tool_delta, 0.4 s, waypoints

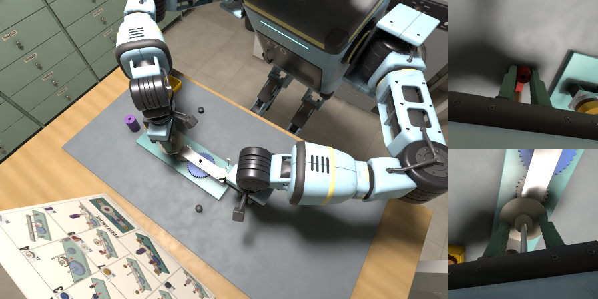R -162 604 338, 0 100 0, -8 0 -100, 50. L 59 653 180, 0 100 0, -83 0 56, 23. Base. Camera 676, 0 89 45, 100 0 0

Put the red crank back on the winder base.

R465484453500500500500 L500519437500500500490 B500500500
